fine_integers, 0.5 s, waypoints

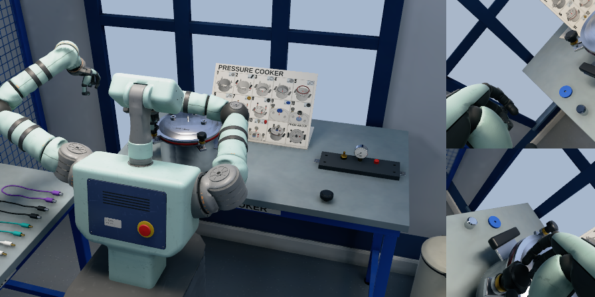R 467 147 1034, 0 -1 -100, 97 26 0, 24, tips 13 14 91, 13 64 92, 6 37 61. L 475 379 1141, 0 0 -100, -100 2 0, 28, tips 13 -11 91, 13 -67 92, 6 -37 62. Base. Camera -988 -570 1924, 81 26 -52, 30 -96 -1
46679,14725,103365,19065,24884,-80,2406,1298,1379,9055,1325,6438,9190,557,3652,6075,47527,37919,114088,-21974,22441,73,2814,1312,-1117,9079,1297,-6695,9170,561,-3688,6191,0,0,0

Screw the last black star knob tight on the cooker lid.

46668,14819,103340,3356,31191,13,2512,1294,1232,9051,1289,6449,9189,556,3651,6258,47515,38026,114095,-21920,22493,66,2890,1385,-1131,9084,1292,-6678,9165,562,-3704,6105,-6,-14,2
